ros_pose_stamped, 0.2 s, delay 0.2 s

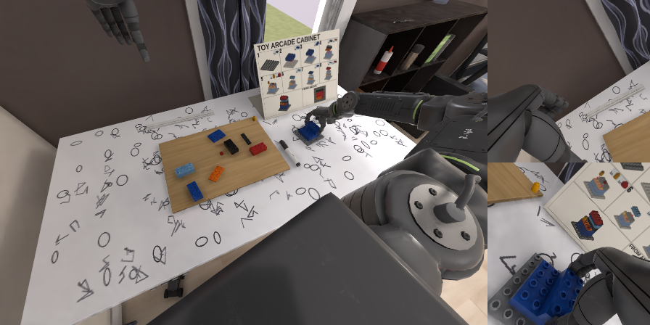R 420 -594 747, 0 2 -100, 100 -5 0, 57, tips 13 3 104, 20 73 105, 5 73 104, -8 36 47, -18 35 43. L 561 -80 1121, 0 0 -100, -100 0 0, 81, tips 13 10 103, 18 -89 104, 3 -90 105, -11 -90 102, -24 -88 86. Base. Head -33 55. Camera 110 -38 1280, 49 -32 -81, -55 -84 0
right_pose: {position: {x: 0.4201, y: -0.5939, z: 0.7466}, orientation: {x: -0.724, y: -0.690, z: -0.008, w: 0.005}}
right_gripper: {position: 0.0570}
right_thumb: {thumb_x: 0.0127, thumb_y: 0.0032, thumb_z: 0.1044}
right_index: {index_x: 0.0201, index_y: 0.0728, index_z: 0.1051}
right_middle: {middle_x: 0.0052, middle_y: 0.0729, middle_z: 0.1042}
right_ring: {ring_x: -0.0083, ring_y: 0.0363, ring_z: 0.0473}
right_little: {little_x: -0.0183, little_y: 0.0347, little_z: 0.0426}
left_pose: {position: {x: 0.5609, y: -0.0797, z: 1.1208}, orientation: {x: 0.707, y: -0.707, z: -0.001, w: 0.000}}
left_gripper: {position: 0.0806}
left_thumb: {thumb_x: 0.0126, thumb_y: 0.0103, thumb_z: 0.1033}
left_index: {index_x: 0.0177, index_y: -0.0891, index_z: 0.1042}
left_middle: {middle_x: 0.0034, middle_y: -0.0896, middle_z: 0.1052}
left_ring: {ring_x: -0.0105, ring_y: -0.0901, ring_z: 0.1021}
left_little: {little_x: -0.0237, little_y: -0.0879, little_z: 0.0857}
base: {forward: 0.0000, left: 0.0000, turn_left: 0.000}
head: {pan: -0.580, tilt: 0.953}

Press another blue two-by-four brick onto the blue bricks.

right_pose: {position: {x: 0.4187, y: -0.5947, z: 0.7454}, orientation: {x: -0.724, y: -0.690, z: -0.005, w: 0.009}}
right_gripper: {position: 0.0422}
right_thumb: {thumb_x: 0.0168, thumb_y: 0.0478, thumb_z: 0.0927}
right_index: {index_x: 0.0181, index_y: 0.0508, index_z: 0.1023}
right_middle: {middle_x: 0.0046, middle_y: 0.0516, middle_z: 0.1000}
right_ring: {ring_x: -0.0084, ring_y: 0.0365, ring_z: 0.0472}
right_little: {little_x: -0.0180, little_y: 0.0347, little_z: 0.0426}
left_pose: {position: {x: 0.5626, y: -0.0824, z: 1.1201}, orientation: {x: 0.707, y: -0.707, z: -0.002, w: 0.000}}
